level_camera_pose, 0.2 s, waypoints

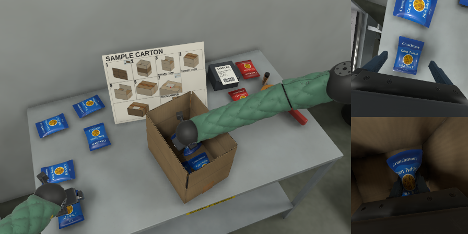R 62 1072 686, 2 91 41, 83 -25 50, 32. L -364 1033 409, -13 94 32, 92 0 38, 110. Base. Camera 1110, 1 80 60, 100 -2 0
R516768422502591541583475550032 L409758352487594532592500538110 B500500500

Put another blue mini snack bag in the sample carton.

R516768422502591541583475550070 L409761353
